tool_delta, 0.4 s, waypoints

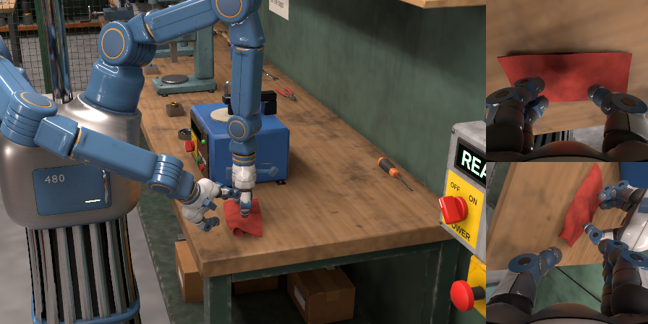R -64 746 1414, 49 71 51, 49 -70 51, 53, tips 0 -18 116, 15 50 119, -15 65 120. L 2 779 1540, -1 100 1, 7 1 -100, 53, tips 0 38 116, 15 -37 117, -15 -37 117. Camera 1682, 0 40 92, 100 0 0

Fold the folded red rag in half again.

R500500499500500500497t500499501i500494498m500498499 L500496524501500500503t500501500i500499500m500499500
